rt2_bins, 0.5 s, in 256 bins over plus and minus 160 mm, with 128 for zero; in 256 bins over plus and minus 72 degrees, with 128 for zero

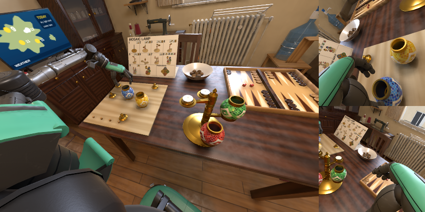R 512 -229 347, -10 37 -92, 73 66 19, 96, tips 15 -12 123, 21 106 124, 4 106 125, -13 107 122, -28 104 102. L 461 583 125, 0 0 -100, -74 67 0, 62, tips 15 -8 124, 24 -85 125, 7 -85 125, -10 -40 66, -22 -39 60. Base. Head 35 37. Camera 154 50 475, 52 46 -72, 57 -81 -11

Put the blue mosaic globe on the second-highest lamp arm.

0 128 128 128 128 128 128 0 128 128 128 128 128 128 128 128 128 128 128 128 128 128 128 129 128 116 128 128 128 91 128 128 128 128 128 128 128 128 128 128 128 128 128 128 128 128 128 128 128 128
